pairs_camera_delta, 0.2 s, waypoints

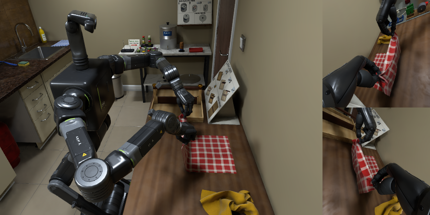R 100 152 963, 11 81 58, 76 -45 48, 0, tips 19 50 121, 22 54 125, 7 53 124, -10 43 56, -22 42 51. L 121 37 1139, 9 87 48, -61 -33 72, 0, tips 15 -46 122, 24 -55 125, 6 -48 123, -10 -43 56, -22 -42 51. Base. Camera 833, -4 -84 -54

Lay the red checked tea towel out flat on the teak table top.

R: position x=-18 y=+16 z=+13 rotation rx=-1.1 ry=-0.6 rz=+1.0 thumb thumb_x=+0 thumb_y=+17 thumb_z=-10 index index_x=-2 index_y=-13 index_z=-6 middle middle_x=-2 middle_y=-11 middle_z=-7 ring ring_x=+0 ring_y=-1 ring_z=+0 little little_x=+0 little_y=+0 little_z=+0 | L: position x=-19 y=+16 z=+12 rotation rx=+0.7 ry=-0.5 rz=+0.8 thumb thumb_x=+2 thumb_y=-10 thumb_z=-4 index index_x=-2 index_y=+9 index_z=-4 middle middle_x=+0 middle_y=+3 middle_z=-1 ring ring_x=+0 ring_y=+0 ring_z=+0 little little_x=+1 little_y=+1 little_z=+1 | base forward=+0 left=+0 turn_left=+0.0
